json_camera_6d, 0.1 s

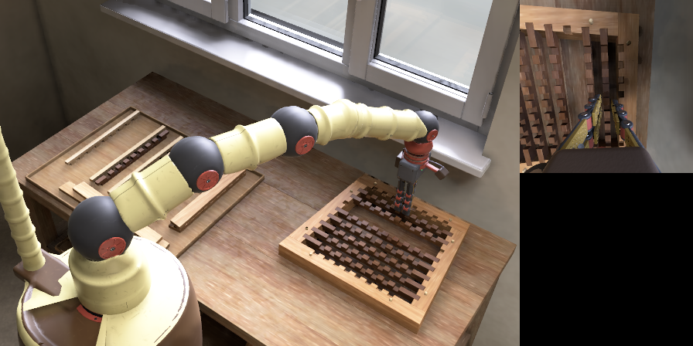R 407 87 1832, 0 73 68, 60 -55 58, 20. Base. Camera 1388, 0 -73 -68
{"arm": {"position": [0.407, 0.087, 1.832], "rotation": [-0.798, -0.411, 0.441, 0.603, -0.547, 0.581], "gripper": 0.020}, "base": [0.000, 0.000, 0.000]}

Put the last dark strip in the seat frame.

{"arm": {"position": [0.407, 0.082, 1.828], "rotation": [-0.798, -0.411, 0.440, 0.603, -0.546, 0.582], "gripper": 0.020}, "base": [0.000, 0.000, 0.000]}
